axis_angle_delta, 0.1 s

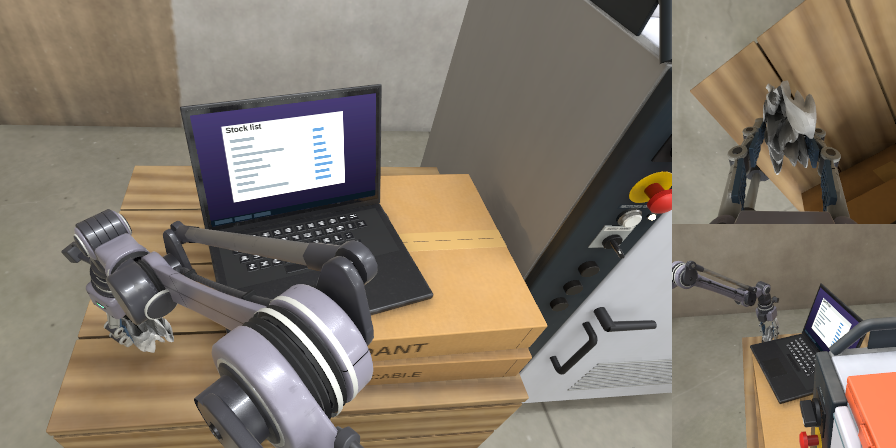R 658 -60 725, 12 -1 -99, 17 -98 3, 48. Camera 223 57 1368, 39 -57 -72, -77 -63 9

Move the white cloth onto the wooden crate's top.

position: 0.0 0.0 -2.7; gripper: 4.0
